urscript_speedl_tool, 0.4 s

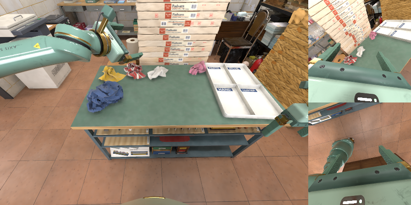R 428 370 202, 0 100 0, 100 0 0, 110. L -89 191 474, 49 29 82, 57 61 -55, 110. Base. Head 0 48. Camera 1499, 0 74 67, 100 0 0

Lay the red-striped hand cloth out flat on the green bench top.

speedl(in_tool([0.000, 0.000, 0.000, 0.00, 0.00, 0.00]), a=5) # right
rq_move(0) # right
speedl(in_tool([-0.155, 0.003, -0.109, 0.03, -0.93, -1.07]), a=5) # left
rq_move(0) # left
set_base([0.000, 0.000, 0.000])
set_head([0.00, 0.00])
